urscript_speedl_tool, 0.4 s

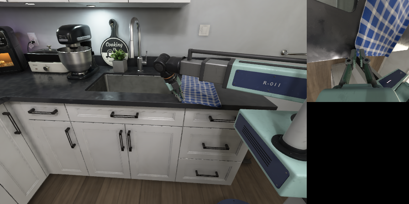R 157 375 710, 49 87 10, 85 -50 18, 9. Base. Camera 1314, 0 50 87, 100 -1 0

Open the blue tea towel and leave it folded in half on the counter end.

speedl(in_tool([0.000, -0.012, 0.001, 0.00, 0.00, 0.00]), a=5)
rq_move(255)
set_base([0.000, 0.000, 0.000])
